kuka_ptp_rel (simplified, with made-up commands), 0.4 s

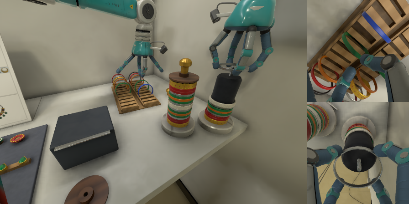R joints 94 6 -68 50 87 -93 135, 508 56 987, 0 0 -100, 28 -96 0, 60, tips 0 -36 123, 37 0 123, 0 38 123, -37 0 123. L joints 73 58 -75 72 -89 85 -95, 536 376 901, -8 5 -100, -55 -84 0, 13, tips 0 13 123, 96 0 109, 0 -14 123, -96 0 109. Torso joints 450. Base. Head 34 31. Camera 151 51 1065, 70 48 -52, 56 -83 0

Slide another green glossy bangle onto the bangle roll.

R: PTP_REL {A1 -3.62, A2 -1.04, A3 -1.35, A4 -0.20, A5 -2.40, A6 2.89, A7 -0.28}
R: GRIP(45.4)
L: PTP_REL {A1 -1.08, A2 -1.10, A3 -0.33, A4 -0.59, A5 -0.64, A6 -1.29, A7 0.74}
L: GRIP(13.8)
